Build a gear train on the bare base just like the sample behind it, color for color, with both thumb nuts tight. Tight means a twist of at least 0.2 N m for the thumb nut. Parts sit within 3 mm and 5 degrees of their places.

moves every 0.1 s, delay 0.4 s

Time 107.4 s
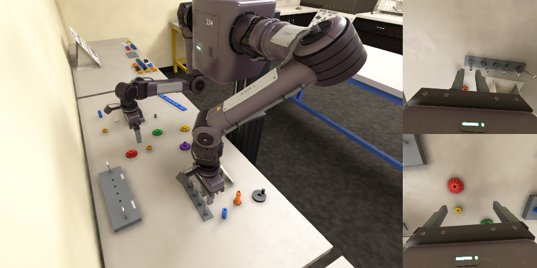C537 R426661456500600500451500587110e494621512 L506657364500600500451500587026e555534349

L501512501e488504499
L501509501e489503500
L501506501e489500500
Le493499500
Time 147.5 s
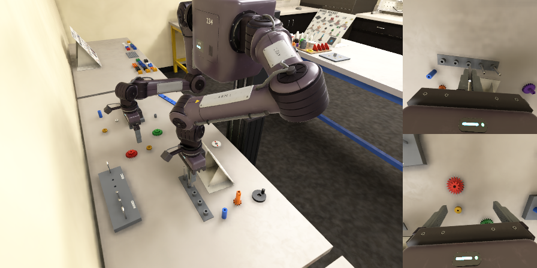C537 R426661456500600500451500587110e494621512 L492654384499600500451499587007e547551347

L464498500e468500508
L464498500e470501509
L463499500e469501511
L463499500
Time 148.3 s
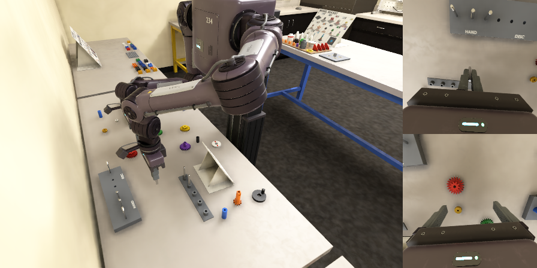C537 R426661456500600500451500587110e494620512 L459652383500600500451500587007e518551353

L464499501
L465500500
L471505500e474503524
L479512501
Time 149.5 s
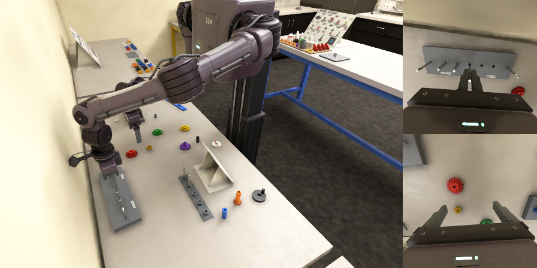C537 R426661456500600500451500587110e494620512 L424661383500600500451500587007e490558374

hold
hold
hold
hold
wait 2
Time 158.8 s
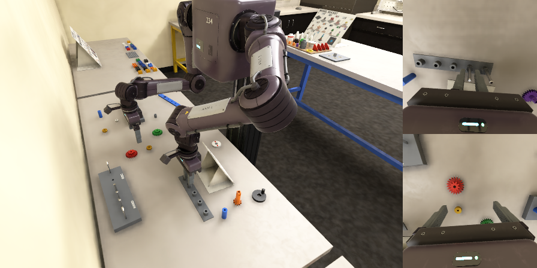C537 R426661456500600500451500587110e494620512 L490668394500600500451500587022e535559349

L500499502
hold
hold
L500495502
L500490502
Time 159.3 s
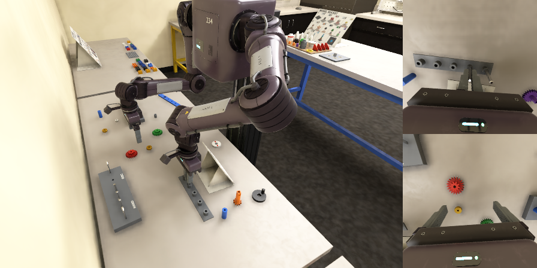C537 R426661456500600500451500587110e494620512 L490668394500600500451500587007e535559349

L500485502
L500482502
L500477502e502488498
L497474501
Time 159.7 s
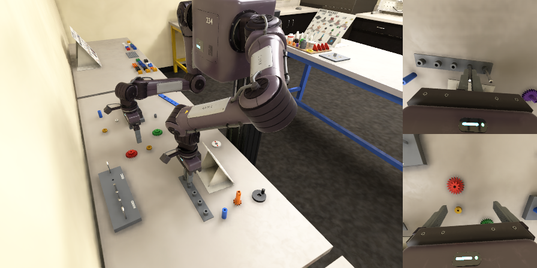C537 R426661456500600500451500587110e494620512 L490666394500600500451500587007e535559349

L486476500
L474482499
L467491499
L464497499
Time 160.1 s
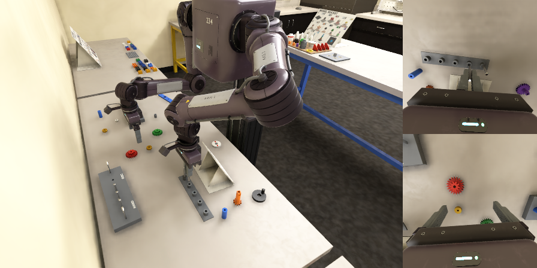C537 R426661456500600500451500587110e494620512 L489658394499600500451499587007e537555348

L464499499
L464499500e471498509
L464499500e470498511
L464499499e472500512
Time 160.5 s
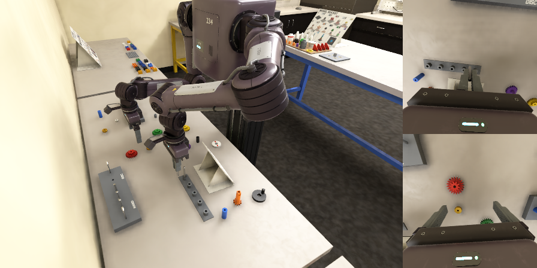C537 R426661456500600500451500587110e494621512 L475652393500600500451500587007e527553350

L464499499e473501513
L463499499e472501515
L463499499e473501516
L463498499
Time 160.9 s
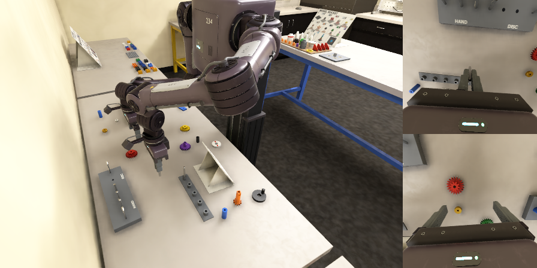C537 R426661456500600500451500587110e494620512 L459652393500600500451500587007e514552355

L464498499
L464499499
L465499499
L466500499
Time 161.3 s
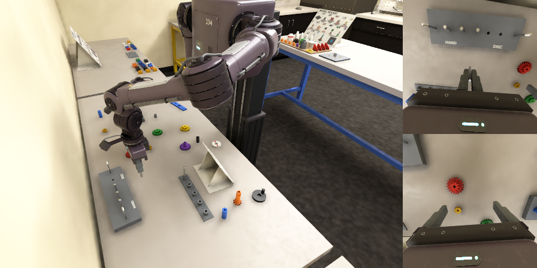C537 R426661456500600500451500587110e494621512 L442652392500600500451500587007e502553362

L471506499
L479513500
L489516500
L497516500
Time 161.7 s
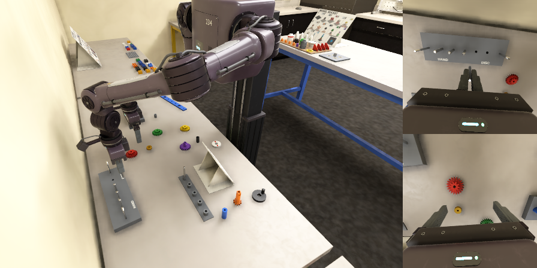C537 R426661456500600500451500587110e494621512 L425652391500600500451500587007e491554372

L502514500
L502509500
L502504501e497501505
hold
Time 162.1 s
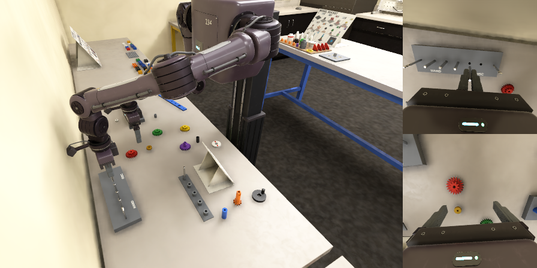C537 R426661456500600500451500587110e494621512 L419658391500600500451500587007e486557379

hold
L501499500
hold
hold
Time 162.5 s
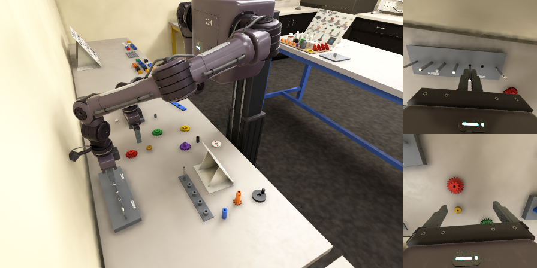C537 R426661456500600500451500587110e494621512 L419662391500600500451500587007e485559381

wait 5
L502499500
L503499500
hold
hold
hold
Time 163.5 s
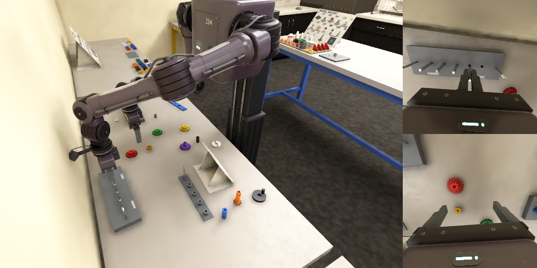C537 R426661456500600500451500587110e494621512 L419662391500600500451500587007e486559380

L501500501
hold
L501501500
L501501500
L501501501
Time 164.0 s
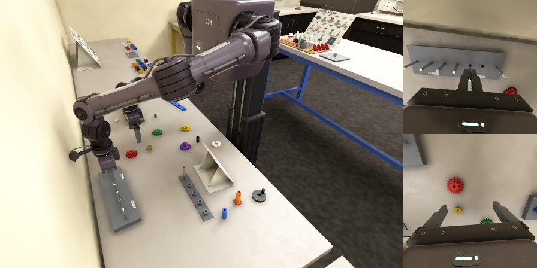C537 R426661456500600500451500587110e494621512 L419662391500600500451500587007e486560380

L501501501
L501502500
L502502500
L502501501
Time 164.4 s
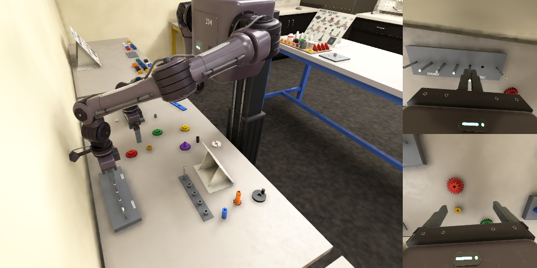C537 R426661456500600500451500587110e494621512 L419663391500600500451500587007e485560381

L502501501
L501502501
L501502500
L502502500
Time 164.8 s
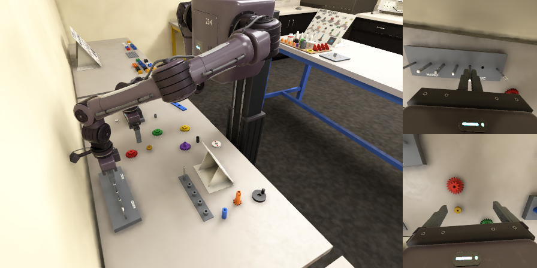C537 R426661456500600500451500587110e494621512 L419664391500600500451500587007e485561381

L502502501
L502502501
L502502501
L502502501
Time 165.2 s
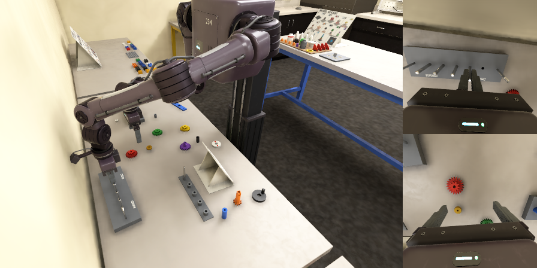C537 R426661456500600500451500587110e494621512 L419665391499600500451500587007e485561381

L502502501
L502502500
L502501500
L502501500
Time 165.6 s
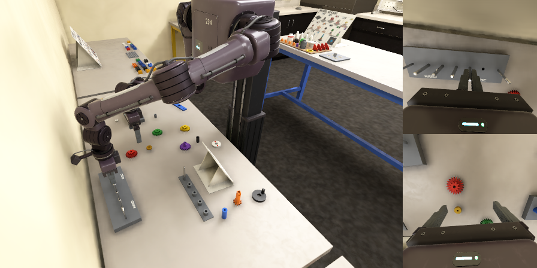C537 R426661456500600500451500587110e494621512 L419666391499600500451500587007e485562382

L502502500
L502502500
L502502500
L502502501
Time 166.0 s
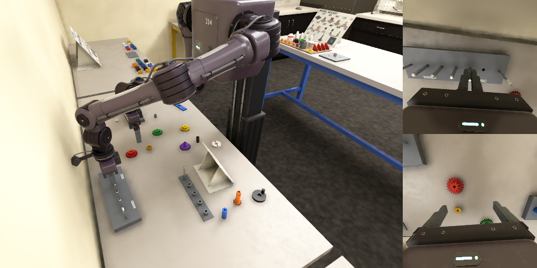C537 R426661456500600500451500587110e494621512 L419667391499600500451500587007e485563382

L502503501
hold
hold
L502501501
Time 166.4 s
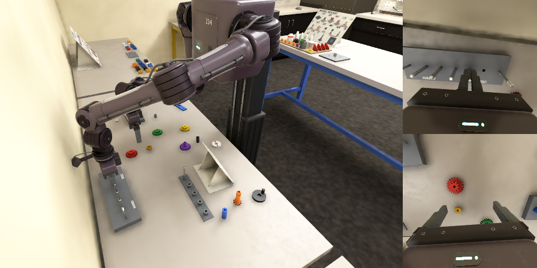C537 R426661456500600500451500587110e494621512 L419668391499600500451500587007e485564383

L502499500500500500515
hold
hold
L502499501
hold
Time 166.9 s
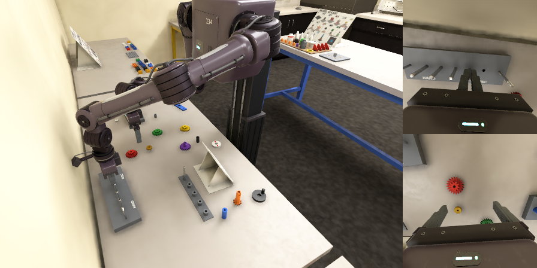C537 R426661456500600500451500587110e494621512 L419668391499600500451500587007e485564383

hold
hold
L501495501
L501490501
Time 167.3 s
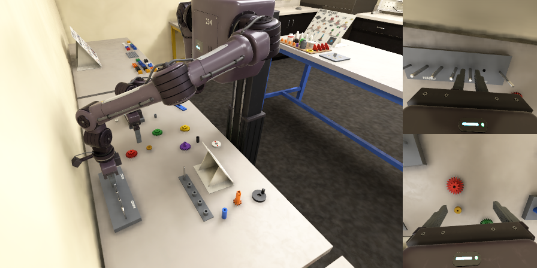C537 R426661456500600500451500587110e494621512 L419668391499600500451500587022e485564383

L502484500
L502479500
L505475501
L510474502e506484487
L523480505e514486480
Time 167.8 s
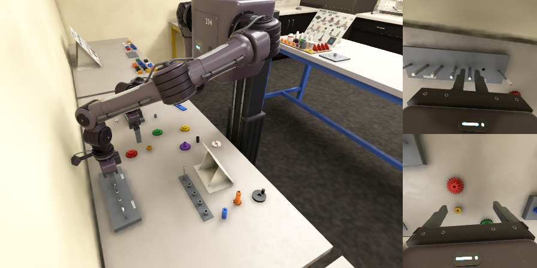C537 R426661456500600500451500587110e494621512 L419665391499600500451500587022e486561381

L534488507e521492475
L540495508e523497476
L541499508e523500479
L541500509e523500481
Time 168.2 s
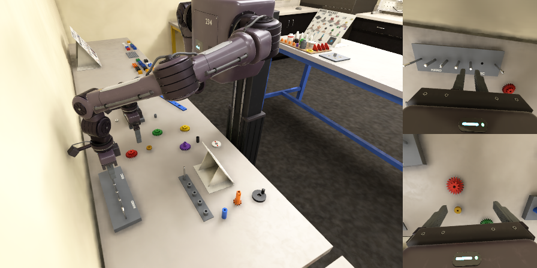C537 R426661456500600500451500587110e494621512 L421656391499600500451500587022e488556376

L541500509
L540499509
L539500510
L539500510
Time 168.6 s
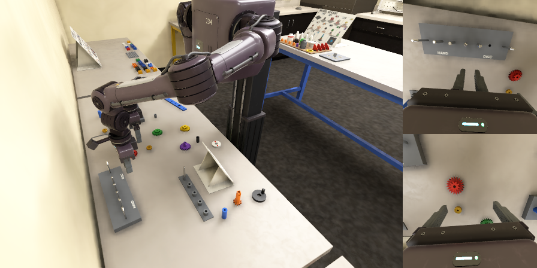C537 R426661456500600500451500587110e494621512 L437653394499600500451500587022e499554365

L540499509e521499489
L540499509e521498490
L539500509e521500491
L539503509e520503493
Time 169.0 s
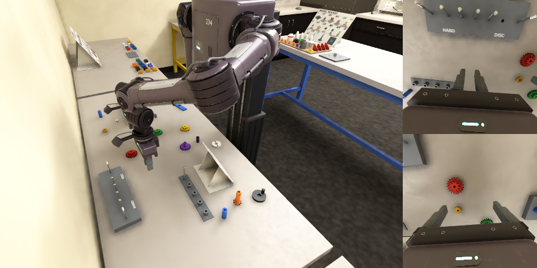C537 R426661456500600500451500587110e494621512 L455653398499600500451500587022e509554357

L537507509e519505494
L526516506e512509497
L514523504e504512500
L506523502e499512502
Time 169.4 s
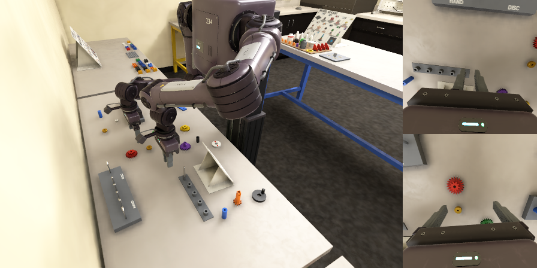C537 R426661456500600500451500587110e494621512 L475653402499600500451500587022e522555352

L502520501e497510503
L500515501e498508502
L501510501e498505502
L501505501
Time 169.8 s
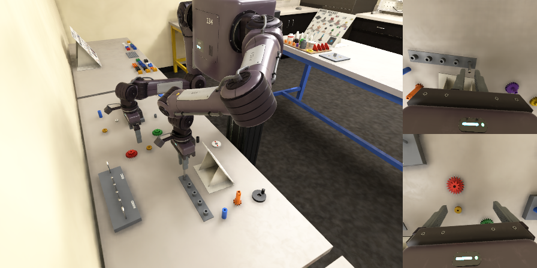C537 R426661456500600500451500587110e494621512 L485660404499600500451500587022e525558351

hold
hold
hold
hold
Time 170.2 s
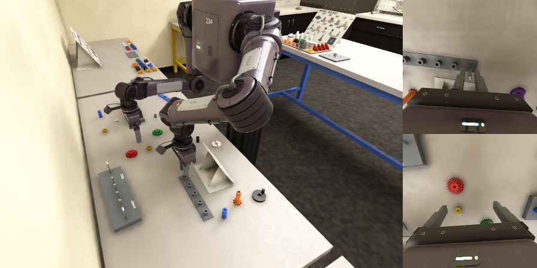C537 R426661456500600500451500587110e494621512 L485668404500600500451500587022e524562352

L500499501
L499499501
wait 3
L501500501500500500478
hold
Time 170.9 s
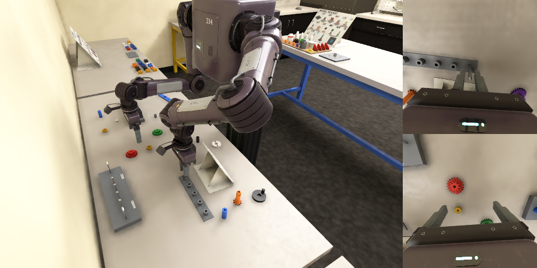C537 R426661456500600500451500587110e494621512 L485668404499600500451500587022e524562352

hold
L500499501
hold
hold
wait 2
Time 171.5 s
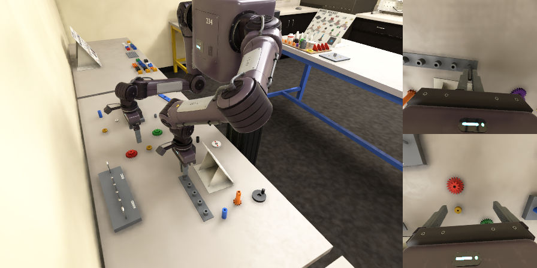C537 R426661456500600500451500587110e494621512 L485668404500600500451500587007e524562352

L500495501
L500491501
L500486502
L500482502
L499477501
L498475501
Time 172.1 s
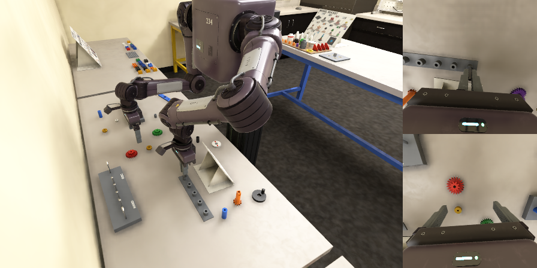C537 R426661456500600500451500587110e494621512 L485667404500600500451500587007e524561352

L487478499
L475483498e482490505
L467490498e476492507
L463496499
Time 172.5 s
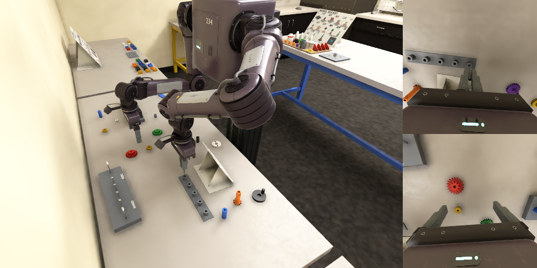C537 R426661456500600500451500587110e494621512 L484659404499600500451499587007e525558351

L462499499
L463499498
L465499498
L465499498
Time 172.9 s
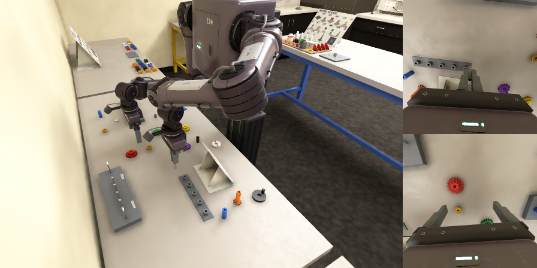C537 R426661456500600500451500587110e494621512 L472652403500600500451500587007e516554354

L465499498e477498515
L464499499e476497517
L464499499
L465499498
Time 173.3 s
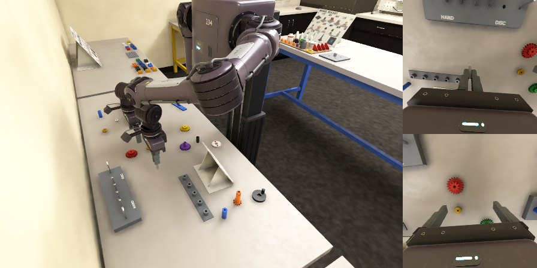C537 R426661456500600500451500587110e494621512 L456652402500600500451500587007e506555359

L464498497
L464498498
L464499498
L466501498
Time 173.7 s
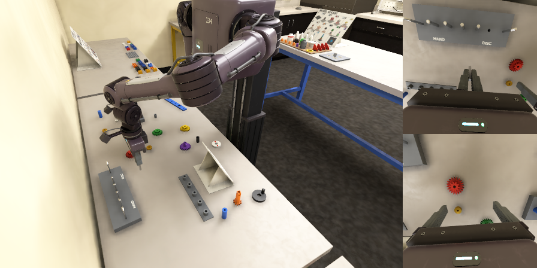C537 R426661456500600500451500587110e494620512 L439652401500600500451500587007e496554367

L472507499
L480513499
L490516499
L498516500
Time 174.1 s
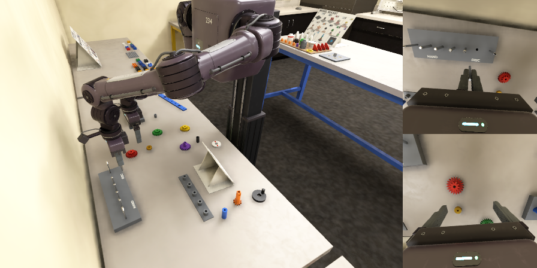C537 R426661456500600500451500587110e494620512 L422652400500600500451500587007e486555379

L501513500
L501509500
L502505501
hold
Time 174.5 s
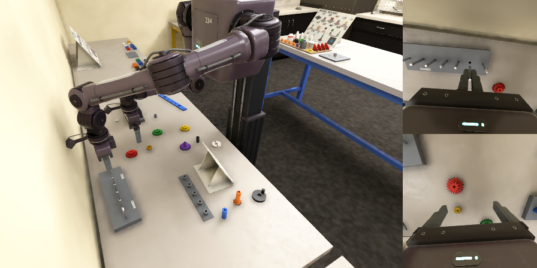C537 R426661456500600500451500587110e494620512 L414657400500600500451500587007e482559386

hold
hold
hold
hold
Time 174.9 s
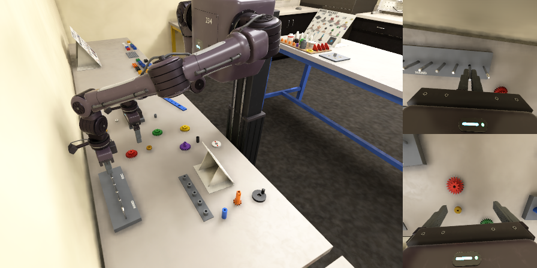C537 R426661456500600500451500587110e494620512 L414662400500600500451500587007e481561388

hold
hold
hold
hold
hold
L503499500
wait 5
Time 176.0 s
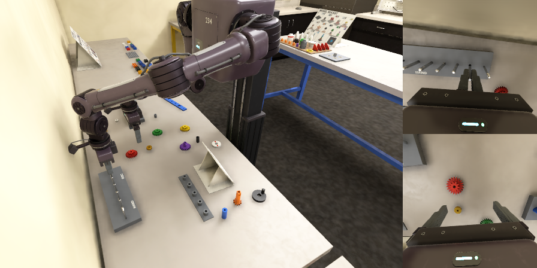C537 R426661456500600500451500587110e494620512 L415662399500600500451500587007e482561388

L501500500
L501501500
L502501500
L502501500
L502502500
L502502501
L502502501
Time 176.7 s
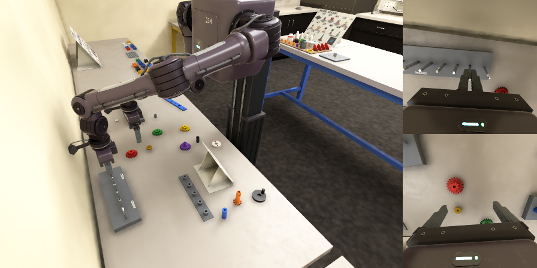C537 R426661456500600500451500587110e494620512 L415662399500600500451500587007e482562388

L502502500
L502501500
L502502500
L502503500
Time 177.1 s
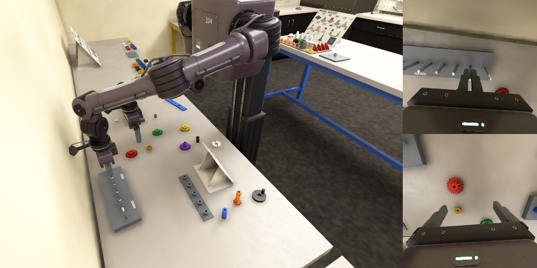C537 R426661456500600500451500587110e494620512 L415664399499600500451500587007e481563389

L502503500
L502502500
L502501500
L502501500
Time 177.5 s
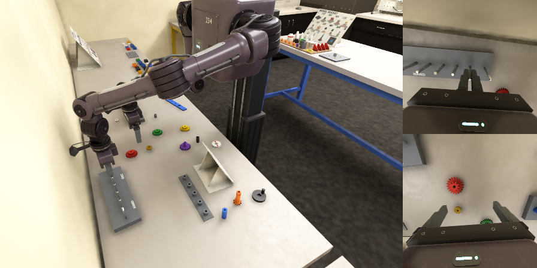C537 R426661456500600500451500587110e494620512 L415664399499600500451499587007e481563389

L502502500
L502502500
L502502500
L502501500
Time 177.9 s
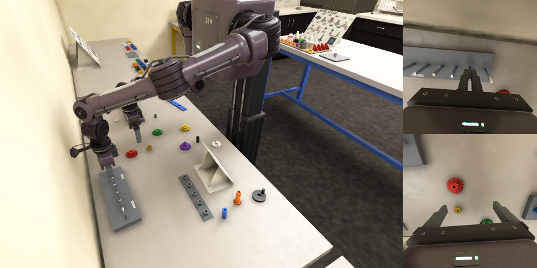C537 R426661456500600500451500587110e494620512 L414666399499600500451500587007e481564390

L502501500
L502502500
L502502500
L502502500
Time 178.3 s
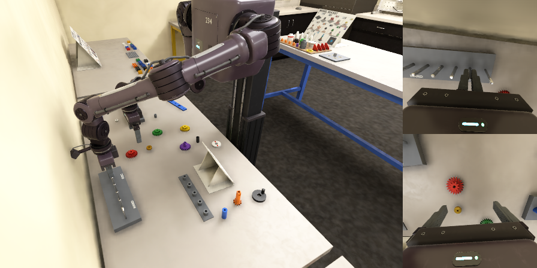C537 R426661456500600500451500587110e494620512 L414667399499600500451499587007e481565391

L502503500
L502504500
hold
hold
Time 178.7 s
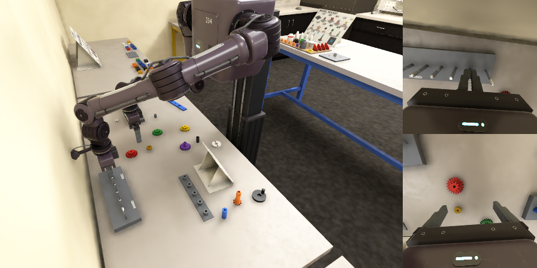C537 R426661456500600500451500587110e494620512 L414668399499600500451500587007e481565391

L502502500
L502500500500500500515
hold
hold
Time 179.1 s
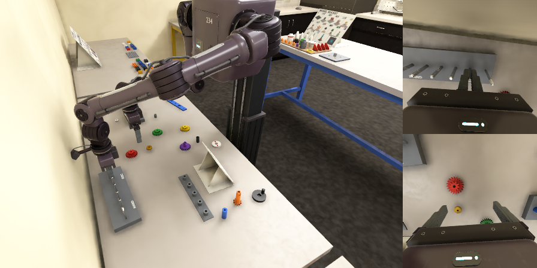C537 R426661456500600500451500587110e494620512 L414668399500600500451500587007e481565392

L502499501
hold
hold
L502499500
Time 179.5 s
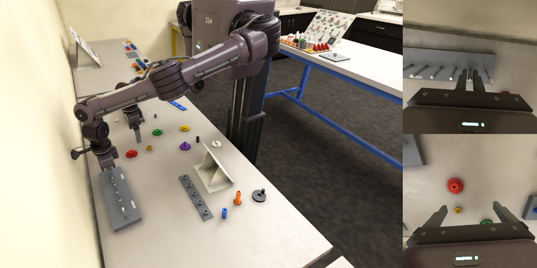C537 R426661456500600500451500587110e494620512 L414668399500600500451500587020e481565392

hold
hold
L502494501e498495499
L502488501e499491496
L502482500
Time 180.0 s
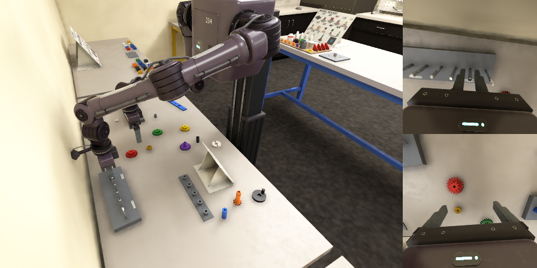C537 R426661456500600500451500587110e494620512 L414668399500600500451500587022e481565391

L503478500
L507474498
L514473495500500500505
L526480490
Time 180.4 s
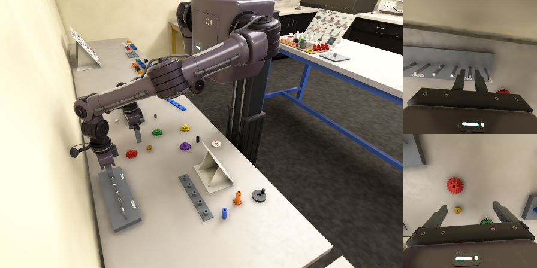C537 R426661456500600500451500587110e494621512 L415663400499600500451500587022e481562388

L537489486500500500504
L542495484e529493466
L542497484e530493470
L541498484
